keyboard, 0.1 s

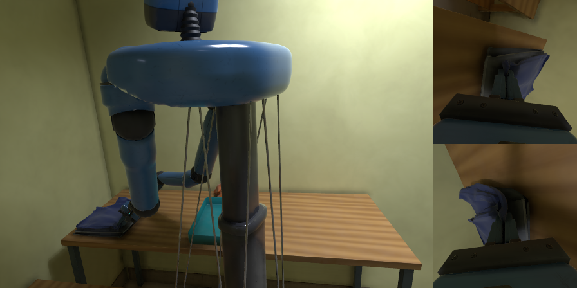R -485 692 1391, -67 73 12, 72 68 -16, 9. L -523 692 1196, -66 73 16, -73 -68 11, 7. Base. Camera 746, -2 25 97, 100 7 0

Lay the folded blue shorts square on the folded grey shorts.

R> d1 z27 L> z29
